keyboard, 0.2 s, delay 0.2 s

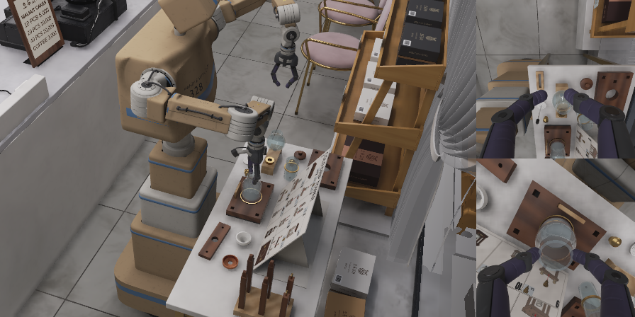R 125 1344 1434, 0 100 -1, -21 1 98, 38, tips 0 -27 145, 0 27 146. L 246 1202 1836, 0 100 0, 96 0 -27, 21, tips 0 19 146, 0 -19 147. Base. Camera 1483, 3 66 75, 100 -5 0

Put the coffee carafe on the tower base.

R> x14 L> x1
